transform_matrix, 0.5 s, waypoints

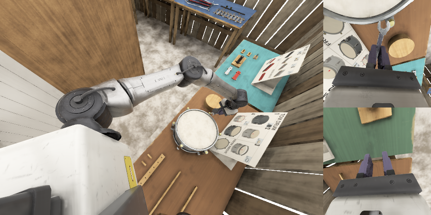R -151 -108 133, -28 -24 -93, -45 89 -9, 27. L 650 191 206, -2 0 -100, 17 98 0, 9. Base. Head 70 64. Camera 181 58 867, 15 41 -90, 94 -35 0
right matrix: -0.849 -0.450 -0.275 -0.151 -0.394 0.888 -0.238 -0.108 0.352 -0.094 -0.931 0.133; gripper: 0.027
left matrix: -0.985 0.173 -0.020 0.650 0.173 0.985 0.001 0.191 0.020 -0.002 -1.000 0.206; gripper: 0.009
base: 0.000 0.000 0.000
head: 1.215 1.120

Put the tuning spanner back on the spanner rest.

right matrix: -0.849 -0.450 -0.275 -0.151 -0.394 0.888 -0.238 -0.109 0.352 -0.094 -0.931 0.133
left matrix: -0.992 -0.130 -0.008 0.633 -0.130 0.992 -0.004 0.111 0.009 -0.003 -1.000 0.204; gripper: 0.000
